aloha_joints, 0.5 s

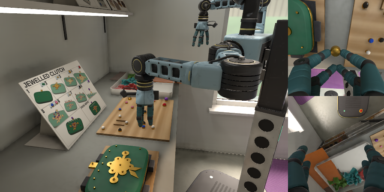R joints -1 140 24 114 -36 85 123, 365 -248 327, 0 0 -100, 0 100 0, 112, tips 19 -66 131, 19 66 131, -19 66 131, -19 -66 131. L joints 89 123 -91 130 -90 90 -50, 246 470 110, -2 -1 -100, 54 -84 0, 17, tips 18 15 131, 19 -18 131, -19 -4 131, -19 7 131. Torso joints 628. Base. Camera -167 1001 476, 58 -73 -36, -78 -62 0
[1.561, 2.145, -1.584, 2.268, -1.564, 1.570, -0.879, 0.15, 0.018, 0.015, 0.131, 0.019, -0.018, 0.131, -0.019, -0.004, 0.131, -0.019, 0.007, 0.131, -0.021, 2.445, 0.420, 1.995, -0.637, 1.476, 2.155, 1.00, 0.019, -0.066, 0.131, 0.019, 0.066, 0.131, -0.019, 0.066, 0.131, -0.019, -0.066, 0.131, 0.628, 0.000, 0.000, 0.000]

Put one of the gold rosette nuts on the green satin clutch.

[1.558, 2.160, -1.561, 2.166, -1.548, 1.583, -0.575, 0.02, 0.018, 0.011, 0.130, 0.019, -0.011, 0.129, -0.019, 0.004, 0.127, -0.019, 0.000, 0.127, -0.020, 2.447, 0.422, 1.991, -0.635, 1.480, 2.154, 1.00, 0.019, -0.066, 0.131, 0.019, 0.066, 0.131, -0.019, 0.066, 0.131, -0.019, -0.066, 0.131, 0.627, 0.000, 0.000, 0.000]
